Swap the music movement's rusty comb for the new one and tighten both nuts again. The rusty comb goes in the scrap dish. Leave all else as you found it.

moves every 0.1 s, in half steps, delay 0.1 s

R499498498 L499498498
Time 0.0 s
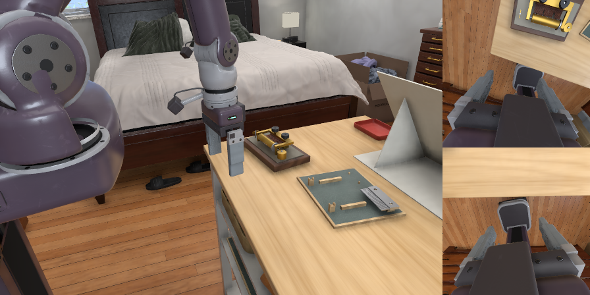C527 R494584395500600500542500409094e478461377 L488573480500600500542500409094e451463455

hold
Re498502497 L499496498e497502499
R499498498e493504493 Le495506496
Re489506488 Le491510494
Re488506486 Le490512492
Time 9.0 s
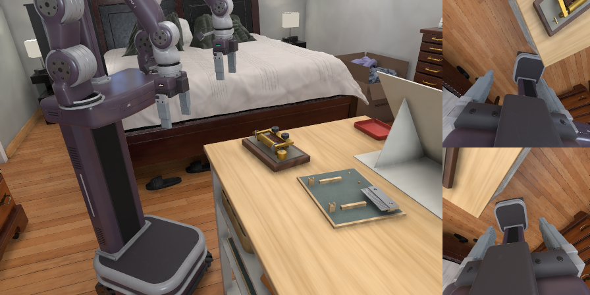C527 R459584461500600500457500410094e418471469 L497573537500600500457500410094e450467552

B498531457
B498537449
B497542441
B497546435
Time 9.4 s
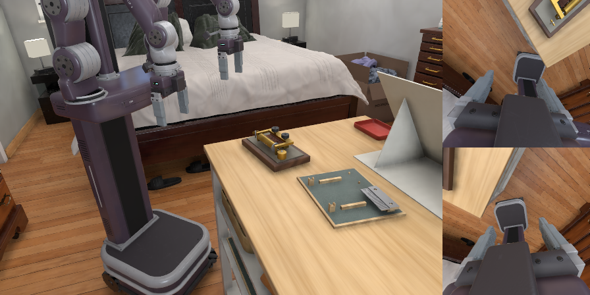C527 R456584465500600500447500415094e416471478 L502573536500600500446500416094e458467557

B498551429
B498555424
B498558420
B498559417
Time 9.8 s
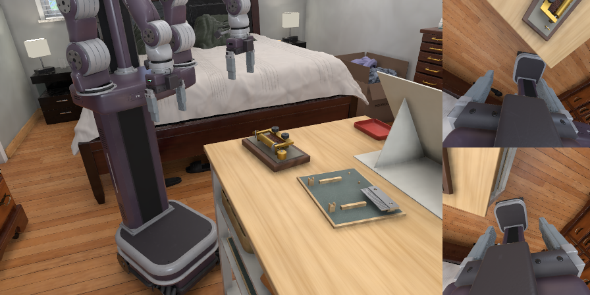C527 R451584475500600500429500430094e416471498 L513573533500600500428500430094e476467564

B498561415
B498562414
B498561414
B498560416
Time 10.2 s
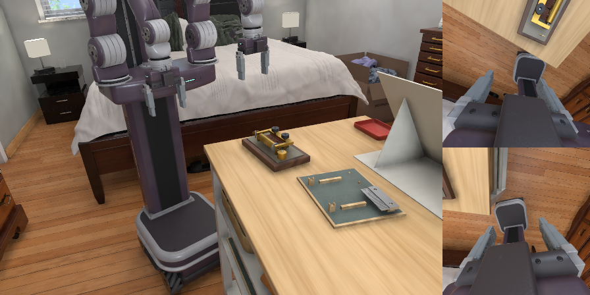C527 R449584484500600500416500446094e419471512 L522573528500600500415500447094e490467565

B498558419
B498556422
B498553426
B498549432
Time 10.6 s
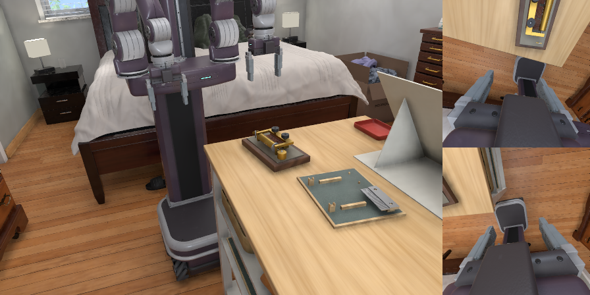C527 R449584494500600500405500468094e426471528 L530573520500600500405500469094e508467564

B498544439
B498539446
B498533453
B498527461
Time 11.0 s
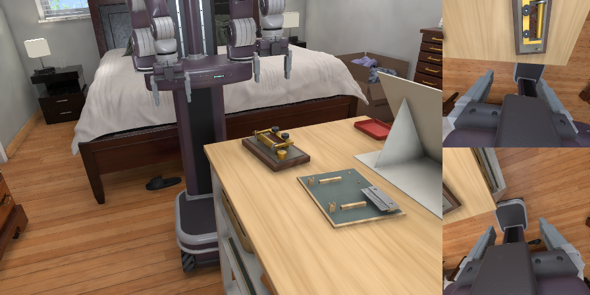C527 R451584502500600500401500486094e434471540 L535573512500600500401500486094e522467560

B498521471
B499515480
B499507490
hold
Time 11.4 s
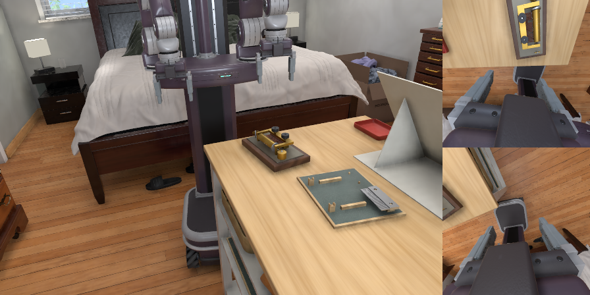C527 R452584506500600500400500495094e439471545 L537573508500600500400500495094e528467557

hold
hold
hold
hold
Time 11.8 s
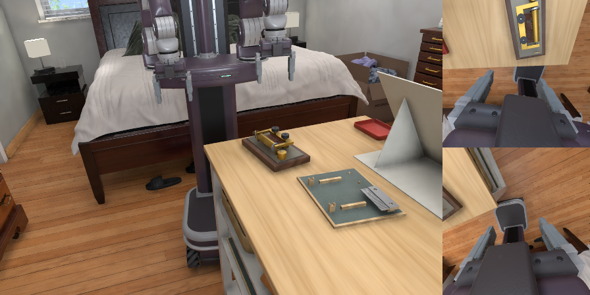C527 R452584506500600500400500495094e439471545 L537573508500600500400500496094e528467556

L502506492500516500460
L502512482500532500460
L503516476500542500460
L503518476500548500476
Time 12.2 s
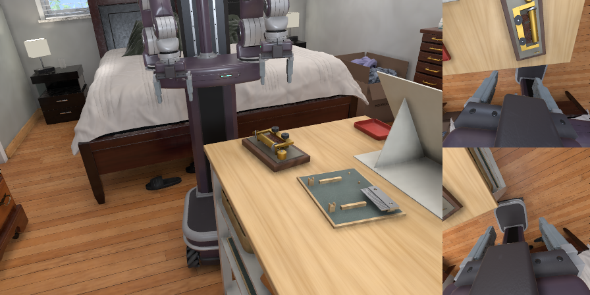C527 R452584506500600500400500495094e439471545 L537575505500600500401500511054e529468552

L502518477500554500500
L501518476497560499500
L501518476497564499500
L502518477500566500500
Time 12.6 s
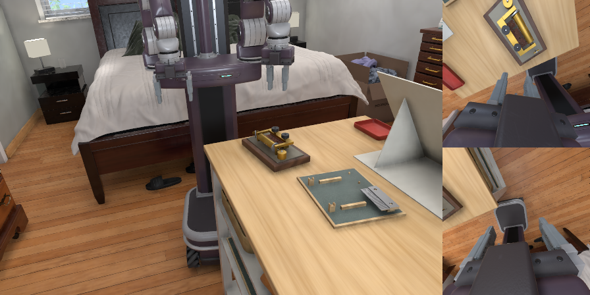C527 R452584506500600500400500495094e439471545 L538579501500600500410500544037e530471547

L502518477500570500500
L502518477500572500500
L502518474497574499500
L502518474497576499500
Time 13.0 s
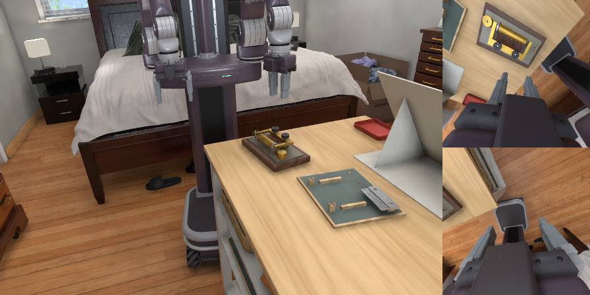C527 R452584506500600500400500495094e439471545 L538583495500600501442499582037e530474541

L502518477500578500500
L502518477500578500500
L503518476498576501500
L503520476497574499500
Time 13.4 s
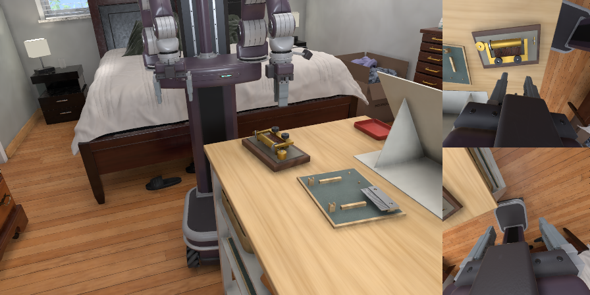C527 R452584506500600500400500495094e439471545 L539587490500600501495499600037e531478535

L503520476497574499500
L503520479500572500500
L501522480500568500500
L500522478498564501500
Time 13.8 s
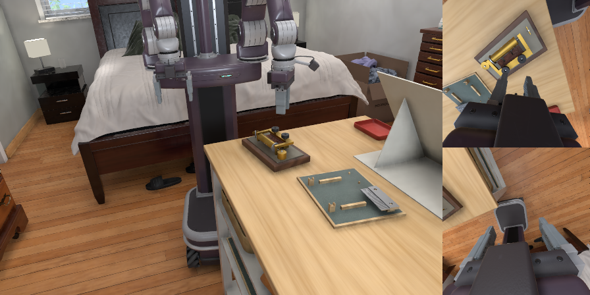C527 R452584506500600500400500495094e439471545 L540592485500600501546499589037e532482530

L502522477497560499500
L503524479497556499500
L502524482500552500500
L502524484500546500500
